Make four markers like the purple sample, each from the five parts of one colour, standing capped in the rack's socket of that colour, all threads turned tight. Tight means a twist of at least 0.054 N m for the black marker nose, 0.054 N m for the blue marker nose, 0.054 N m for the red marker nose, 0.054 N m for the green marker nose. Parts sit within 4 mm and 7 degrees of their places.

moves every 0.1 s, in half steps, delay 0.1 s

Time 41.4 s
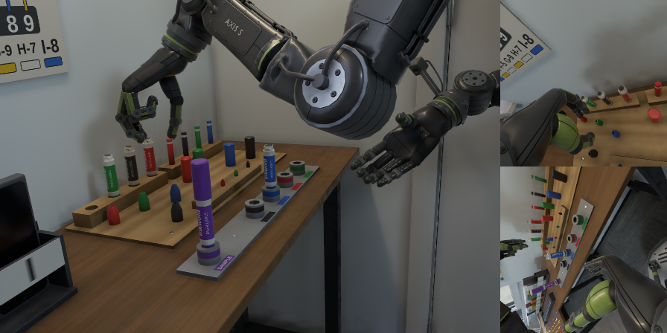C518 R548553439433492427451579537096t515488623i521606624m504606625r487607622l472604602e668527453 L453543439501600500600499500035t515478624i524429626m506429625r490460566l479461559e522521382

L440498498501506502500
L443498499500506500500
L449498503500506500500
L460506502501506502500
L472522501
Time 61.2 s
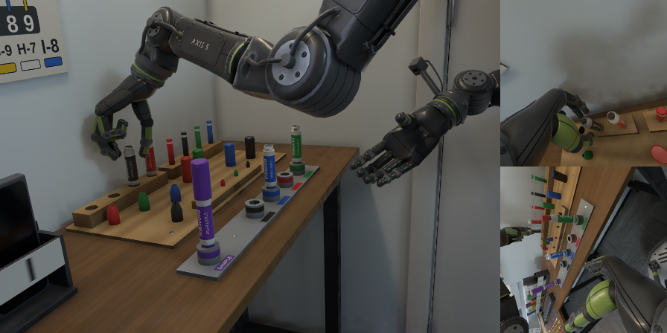C518 R548553439433492426451579537096t515488623i521606624m504606625r487607622l472604602e668527453 L441553451500600500600500493035t515478625i523428626m506429625r490460566l478461560e516517392

L504514500
L504510500
L504504500
hold
hold
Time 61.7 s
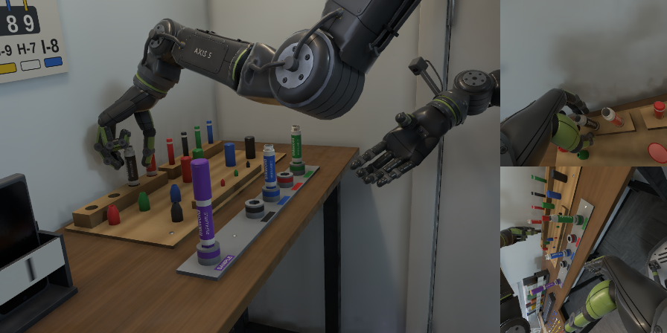C518 R548553439433492426451579537096t515488623i521606624m504606625r487607622l472604602e668527453 L442557451500600500600500492035t515478625i523428626m506429625r490460566l478461560e517518392

hold
Lt500494500i500507500m500505500
hold
Lt500494500i500507500m500505500
Lt500495500i500507499m500505500
Lt500495500i500507500m500505500
Lt500495500i500506500m500505500
